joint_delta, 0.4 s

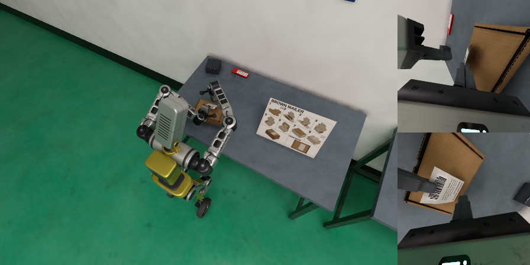R joints 101 3 -92 56 -80 79 -93, 563 45 170, 16 23 -96, 54 79 28, 0. L joints 103 12 -108 115 -139 97 27, 491 28 157, 85 16 -50, -49 -10 -87, 0. Torso joints 386. Base. Camera -263 -520 1459, 36 33 -87, 55 -83 -9

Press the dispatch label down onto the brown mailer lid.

R475506488516485474507501 L472480464506472507545500 B500500500
